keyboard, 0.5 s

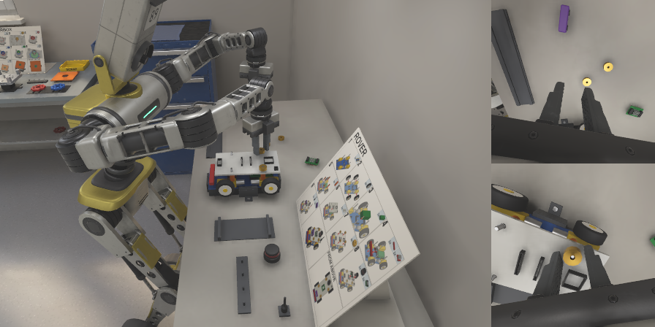R 32 643 954, 0 100 0, 79 0 62, 31. L 24 572 1196, 0 100 -1, 96 0 -29, 26. Base. Camera 753, -2 59 81, 100 3 0

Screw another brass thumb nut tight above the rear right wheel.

R> q64
